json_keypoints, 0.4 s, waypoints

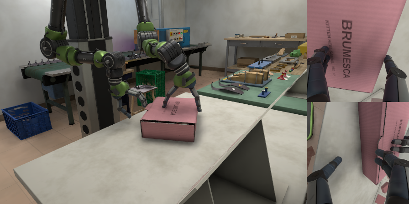R 339 -158 862, 57 23 -78, 73 30 62, 80, tips 0 -48 146, 12 49 147, -12 48 146. L 527 -75 887, -8 -3 -100, 92 38 -8, 126, tips 0 73 146, 12 -76 146, -12 -76 146. Base. Camera 924 -817 1213, -56 76 -34, 81 58 -4
{"right": {"points": [270.0, -186.6, 956.7, 302.5, -173.2, 831.5, 375.1, -143.6, 893.4], "thumb": [0.0, -48.2, 145.8], "index": [11.5, 49.3, 146.7], "middle": [-11.5, 48.5, 146.5]}, "left": {"points": [535.9, -71.7, 1006.9, 594.2, -47.6, 881.3, 459.5, -102.8, 893.2], "thumb": [0.0, 73.1, 146.3], "index": [11.5, -75.5, 145.7], "middle": [-11.5, -75.5, 145.7]}, "base": [0.0, 0.0, 0.000]}

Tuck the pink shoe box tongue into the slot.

{"right": {"points": [279.8, -183.4, 963.2, 312.6, -169.8, 838.4, 384.1, -140.7, 899.1], "thumb": [0.0, -47.9, 145.8], "index": [11.5, 47.8, 146.7], "middle": [-11.5, 48.1, 146.1]}, "left": {"points": [531.3, -72.8, 1004.0, 585.1, -50.2, 878.8, 458.9, -101.9, 890.1], "thumb": [0.0, 69.2, 147.3], "index": [11.5, -72.7, 147.7], "middle": [-11.5, -72.7, 147.6]}, "base": [-0.1, 0.0, 0.000]}
